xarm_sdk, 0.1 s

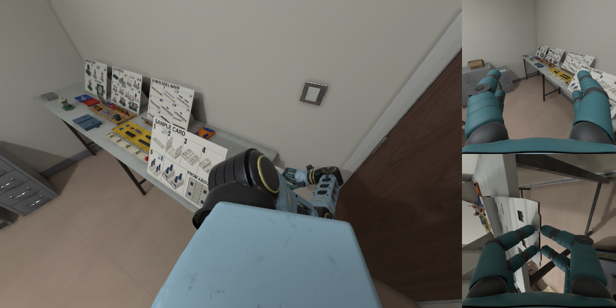R -115 -598 1, 70 -32 -64, -59 26 -77, 8, tips 19 -14 127, 19 10 126, -19 11 126, -19 -10 126. L 453 141 517, 62 -78 -7, -78 -62 -6, 112, tips 19 66 131, 19 -66 131, -19 -66 131, -19 66 131. Base. Head -80 44. Camera 64 -81 641, 13 -71 -70, -98 -18 0
right.set_servo_cartesian([-115.2, -598.3, 1.2, -130.0, -0.4, -114.1])
right.set_gripper_position(60)
right.move_thumb(18.7, -13.8, 127.3)
right.move_index(18.6, 10.3, 126.3)
right.move_middle(-18.6, 10.6, 126.3)
right.move_ring(-18.6, -9.8, 126.3)
left.set_servo_cartesian([452.8, 140.7, 517.1, -139.5, -84.5, -91.9])
left.set_gripper_position(850)
left.move_thumb(18.6, 66.1, 131.1)
left.move_index(18.6, -66.1, 131.0)
left.move_middle(-18.6, -66.1, 131.0)
left.move_ring(-18.6, 66.1, 131.0)
base.move(0.0, 0.0, 0.0)
head.move(-79.9, 44.0)

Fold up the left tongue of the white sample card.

right.set_servo_cartesian([-109.4, -601.3, 1.3, -130.1, -0.4, -114.2])
right.set_gripper_position(245)
right.move_thumb(18.8, -24.0, 131.2)
right.move_index(18.6, 25.3, 131.1)
right.move_middle(-18.6, 25.3, 131.2)
right.move_ring(-18.6, -25.6, 131.2)
left.set_servo_cartesian([452.8, 140.7, 517.0, -140.1, -84.4, -91.3])
left.move_thumb(18.6, 66.1, 131.0)
left.move_ring(-18.6, 66.2, 131.0)
